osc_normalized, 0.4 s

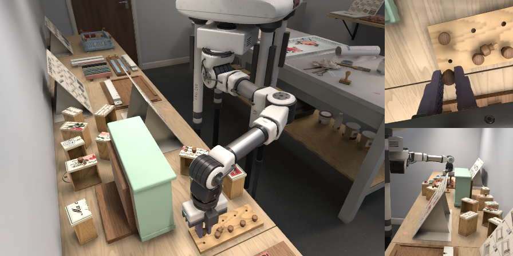R 791 217 72, 0 0 -100, -82 57 -1, 16. Base. Camera 1205 406 718, -73 -40 -55, -48 88 0

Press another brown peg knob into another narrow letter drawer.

[-0.001, -0.005, 0.472, 0.000, 0.000, 0.000, 0.99, 0.000, 0.000, 0.000]
